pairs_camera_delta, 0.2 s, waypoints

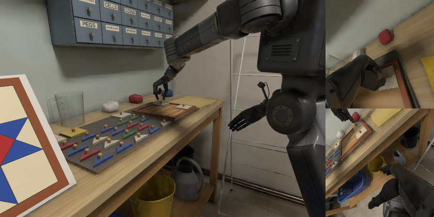R 359 73 914, -71 58 -40, -36 20 91, 96, tips 15 -12 123, 21 106 124, 4 106 125, -13 107 122, -28 104 102. L -12 -65 1164, 1 96 26, 95 7 -30, 10, tips 16 -29 124, 15 -65 126, 7 -43 74, -10 -40 66, -22 -39 59. Base. Camera 305, -1 -97 -26

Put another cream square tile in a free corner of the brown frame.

R: position x=+0 y=+0 z=+0 | L: position x=-20 y=-14 z=-24 rotation rx=-0.1 ry=+0.0 rz=-0.1 grip=+1 thumb thumb_x=+0 thumb_y=+0 thumb_z=+0 index index_x=+0 index_y=+0 index_z=+0 middle middle_x=+0 middle_y=+0 middle_z=+0 ring ring_x=+0 ring_y=+0 ring_z=+0 little little_x=+0 little_y=+0 little_z=+0 | base forward=+0 left=+0 turn_left=+0.0
